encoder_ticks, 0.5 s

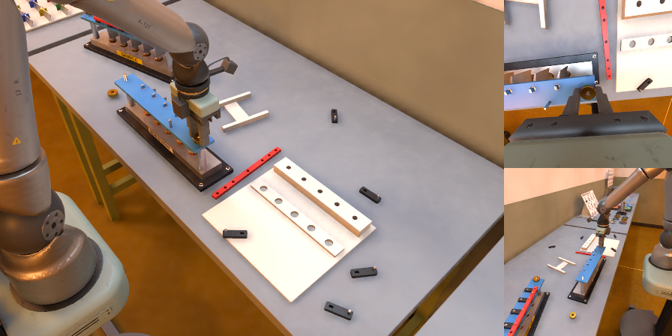R joints -30 11 -23 126 6 44 4, 416 54 134, 0 0 -100, -2 -100 0, 29. Torso joints 530. Camera 24 -570 782, 46 52 -72, 75 -66 -1
1709,2168,1781,3481,2114,2554,2092,29,530

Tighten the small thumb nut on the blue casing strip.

1594,2182,1654,3478,2154,2560,2763,0,530
